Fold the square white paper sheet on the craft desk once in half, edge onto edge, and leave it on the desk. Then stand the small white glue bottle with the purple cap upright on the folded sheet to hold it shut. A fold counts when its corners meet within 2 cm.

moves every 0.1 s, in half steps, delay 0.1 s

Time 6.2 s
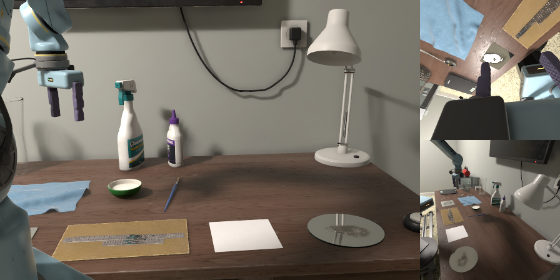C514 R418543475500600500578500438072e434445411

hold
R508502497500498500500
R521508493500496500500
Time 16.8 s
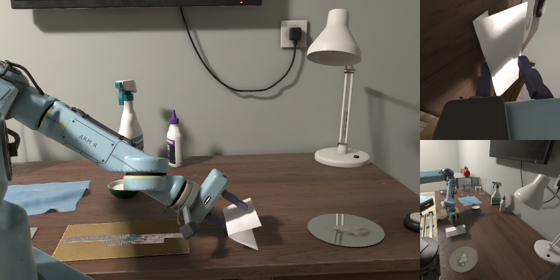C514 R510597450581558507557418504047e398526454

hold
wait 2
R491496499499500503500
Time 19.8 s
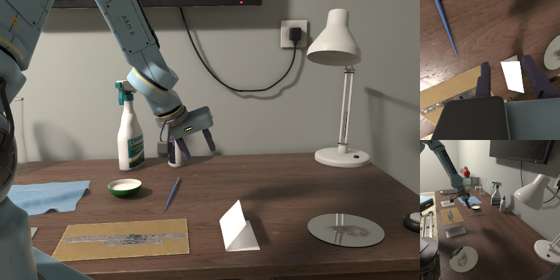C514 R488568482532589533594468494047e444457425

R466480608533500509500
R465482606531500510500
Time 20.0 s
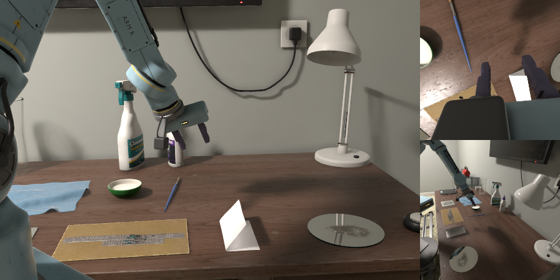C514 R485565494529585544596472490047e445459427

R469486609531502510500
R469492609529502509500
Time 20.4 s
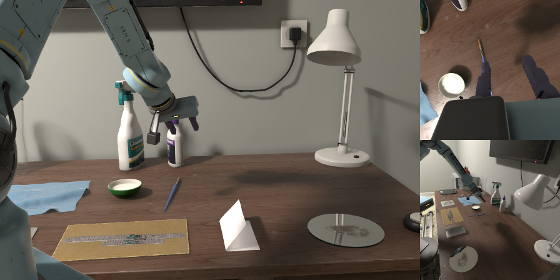C514 R478562517524575561597482484047e443466433

R466494608529500509500
R467496605528500507500
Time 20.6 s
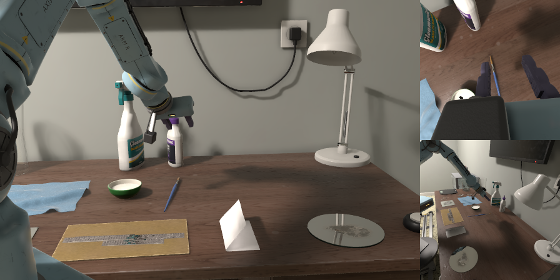C514 R474561529521569569598487482047e442471438

R468496602526500508500
R469496598526500508500
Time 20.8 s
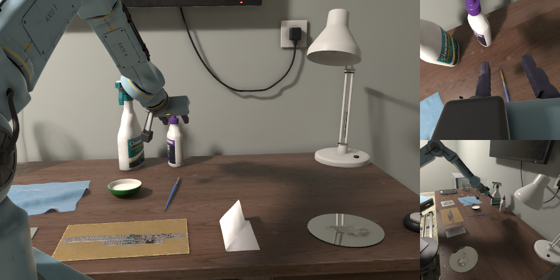C514 R469560543519561577598493481047e440480444

R478496580522500507500
R483500555514500504500
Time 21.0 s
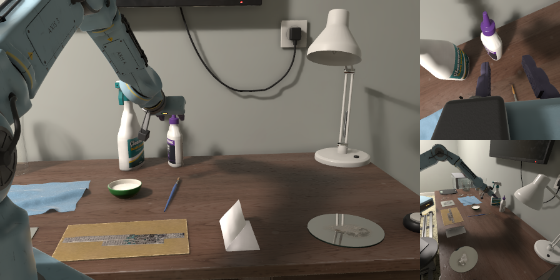C514 R467560551517556581598497481047e440484446

R491498529509500501500
R495500510
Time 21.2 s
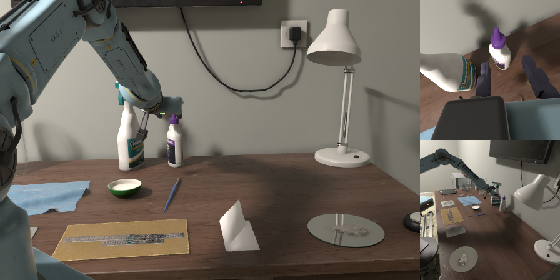C514 R465559558516551584598500481047e440489449

hold
hold
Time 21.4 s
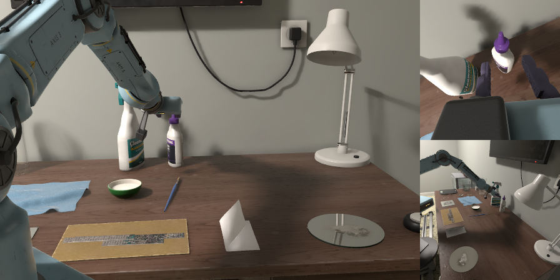C514 R464559559516550585598500481047e439490450

R501502502
R503506509
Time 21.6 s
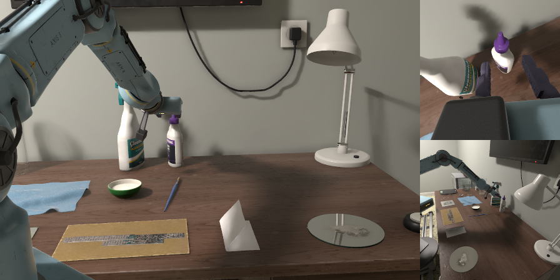C514 R465559559516550585598500481047e439490450

R507512521
R513520536
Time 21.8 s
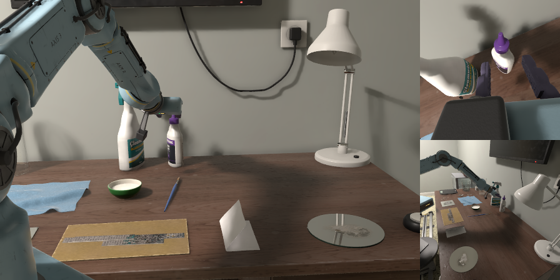C514 R465560560516550585598500481047e439491450

R515528548500502500500
R515530550
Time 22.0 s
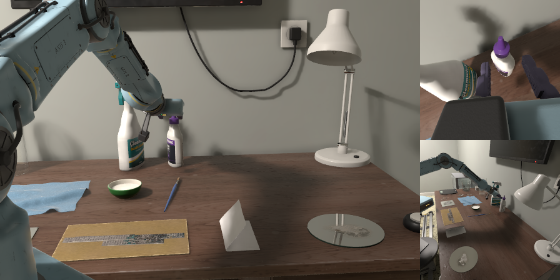C514 R466562564516550585598500481047e441496452

R510524541
R509514526
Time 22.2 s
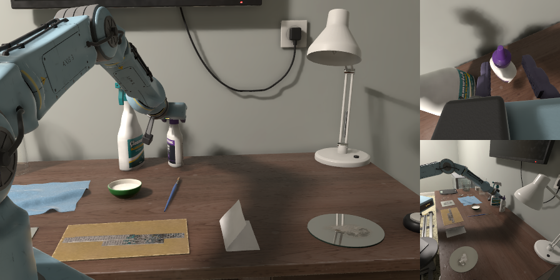C514 R467565569517550585598500480047e444504454

R506510517500500500487
R505504507
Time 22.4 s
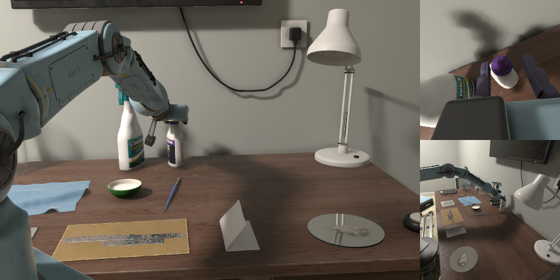C514 R469567573517550585598500480047e446510455

R508500499500500500475
R508500497
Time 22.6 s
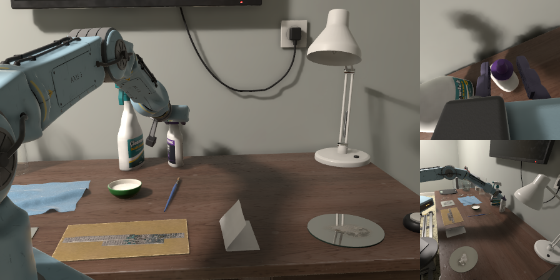C514 R469568573517550585598500480030e447512456

hold
hold
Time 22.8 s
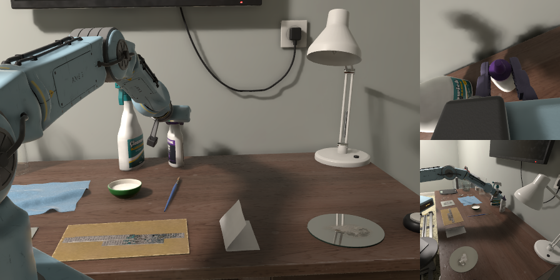C514 R470568573517550585598500480029e448512456

R500500500
hold
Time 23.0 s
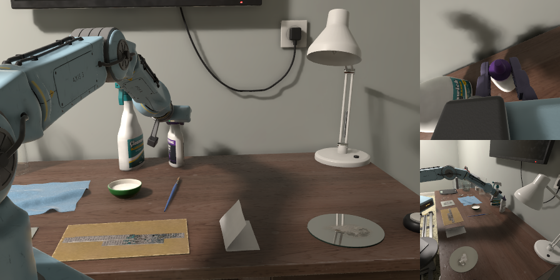C514 R470568573517550585598500480029e448512455

hold
R502488499
R502472495
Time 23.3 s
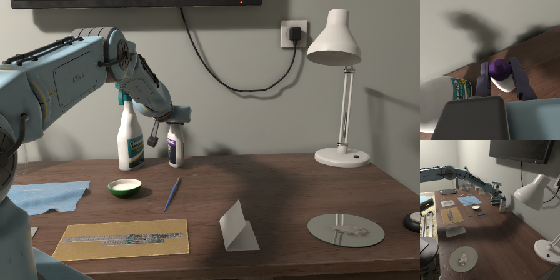C514 R470568573517550585598500480029e448511455

R507450483
R509436467501498497500
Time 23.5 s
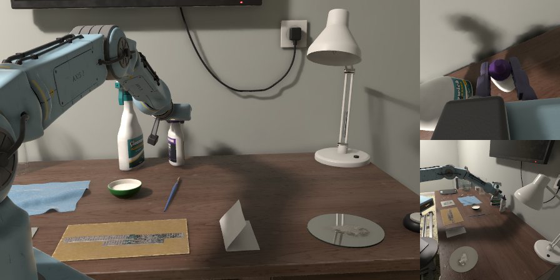C514 R470565573517550585598500480029e448510455

R517432445
R523436426
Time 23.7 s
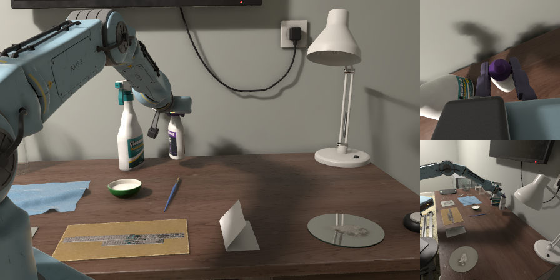C514 R471559569517550585598500481029e448501453

R529450413
R532468406
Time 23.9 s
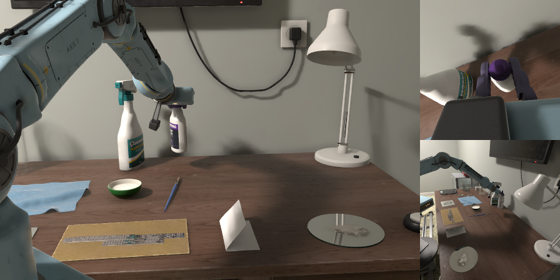C514 R474552562517550585598499481029e449489448

R533484397
R535494394e514432449
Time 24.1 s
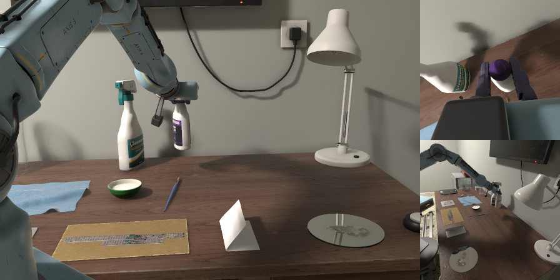C514 R477548551517550585598499481029e450479442

R535498394e516442450
R536500392e522448450
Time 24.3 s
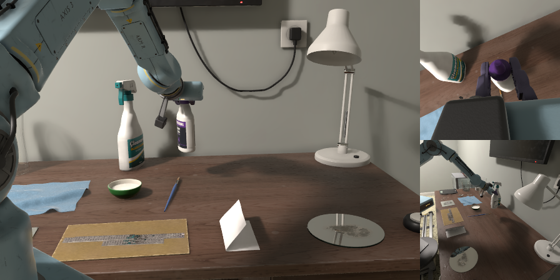C514 R481547540517550585598499481029e452471436

R536500392e526452448
R535500394e527458450
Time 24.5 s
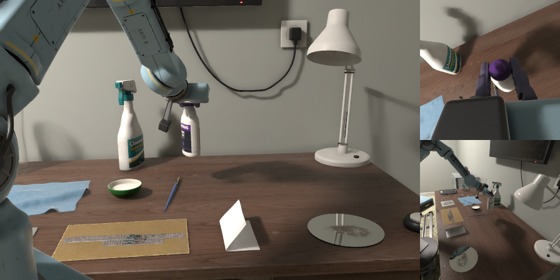C514 R485547528517550585598499481029e454466431

R535500394e529462449
R535500394e529466449
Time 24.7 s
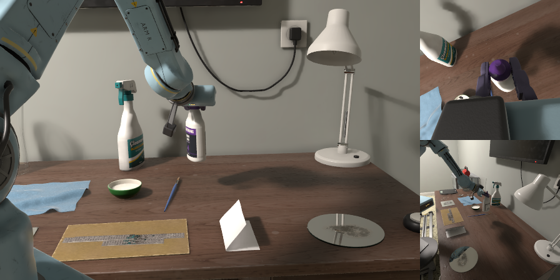C514 R489547514517550585598499481029e458459422

R535500396e529470449
R535500394e529474449
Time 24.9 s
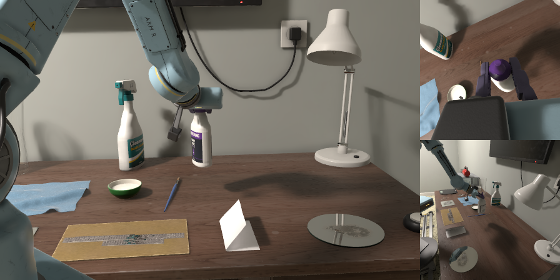C514 R492547505517550585598499481029e459457420

R536500392e529476449
R534502392e529478449
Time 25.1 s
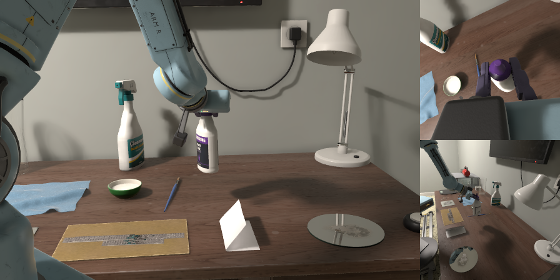C514 R497547491517550585598499481029e464452411

R535502394e531482449
R537500394501500502500e531484449
